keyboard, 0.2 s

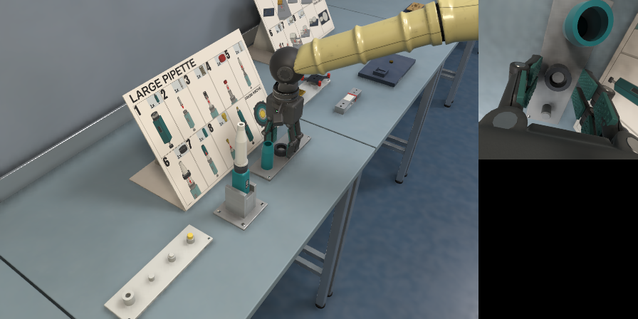R 113 716 910, 0 100 0, -82 0 57, 56. Camera 1554, 0 65 76, 100 0 0

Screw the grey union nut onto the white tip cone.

> d1 f1 w1 x12
